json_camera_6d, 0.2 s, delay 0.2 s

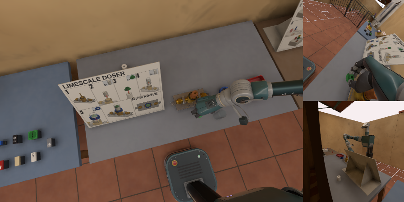R 236 60 740, 1 27 96, -97 24 -5, 11, tips 15 33 124, 24 60 125, 6 59 125, -10 42 56, -22 42 51. Base. Camera 832, -1 -27 -96
{"arm": {"position": [0.236, 0.060, 0.740], "rotation": [0.249, 0.931, -0.267, -0.968, 0.243, -0.055], "gripper": 0.011, "thumb": [0.015, 0.033, 0.124], "index": [0.024, 0.060, 0.125], "middle": [0.006, 0.059, 0.125], "ring": [-0.010, 0.042, 0.056], "little": [-0.022, 0.042, 0.051]}, "base": [0.000, 0.000, 0.000]}

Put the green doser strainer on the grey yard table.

{"arm": {"position": [0.239, 0.095, 0.790], "rotation": [0.251, 0.931, -0.266, -0.968, 0.245, -0.056], "gripper": 0.000, "thumb": [0.016, 0.042, 0.122], "index": [0.023, 0.054, 0.123], "middle": [0.006, 0.055, 0.124], "ring": [-0.010, 0.042, 0.056], "little": [-0.022, 0.042, 0.051]}, "base": [0.000, 0.000, 0.000]}
